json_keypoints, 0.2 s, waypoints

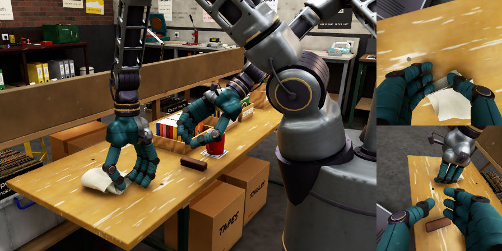R 418 375 146, -21 74 -64, 84 47 26, 25, tips 0 -28 232, 37 25 235, 0 25 234, -37 25 235. L 352 602 31, -7 0 -100, -51 86 4, 41, tips 0 38 233, 37 -31 235, 0 -32 234, -37 -28 233. Camera -665 612 580, 92 -19 -33, -20 -98 1
{"right": {"points": [442.7, 287.0, 223.0, 399.2, 365.0, 139.9, 436.8, 385.8, 151.6], "thumb": [0.0, -27.7, 231.7], "index": [36.8, 24.8, 235.0], "middle": [0.0, 25.2, 234.5], "ring": [-36.8, 24.6, 234.6]}, "left": {"points": [360.9, 601.4, 150.5, 336.3, 628.1, 32.1, 367.7, 575.5, 29.5], "thumb": [0.0, 38.1, 232.8], "index": [36.8, -31.5, 234.7], "middle": [0.0, -31.6, 234.3], "ring": [-36.8, -27.6, 232.7]}}

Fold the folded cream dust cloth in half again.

{"right": {"points": [442.3, 287.5, 223.0, 398.8, 365.6, 139.8, 436.4, 386.4, 151.6], "thumb": [0.0, -27.6, 232.1], "index": [36.9, 26.0, 234.9], "middle": [0.0, 25.7, 234.4], "ring": [-36.9, 24.3, 234.7]}, "left": {"points": [359.0, 601.8, 148.4, 327.2, 634.5, 30.8, 371.3, 570.4, 26.8], "thumb": [0.0, 50.0, 232.4], "index": [36.9, -35.5, 234.7], "middle": [0.0, -35.5, 234.3], "ring": [-36.9, -39.3, 234.8]}}
